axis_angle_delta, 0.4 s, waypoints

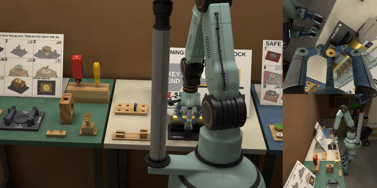R 269 95 79, -9 0 -100, 100 1 -9, 33, tips 0 -25 147, 19 15 146, -22 12 147. Base. Camera -1268 192 1163, 85 5 -53, 7 -100 1

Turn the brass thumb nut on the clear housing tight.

position: -0.2 0.8 0.0; gripper: 3.4; thumb: 0.0 0.0 0.0; index: 0.2 -0.3 0.1; middle: 0.1 0.0 -0.1
base: 0.0 0.0 0.0
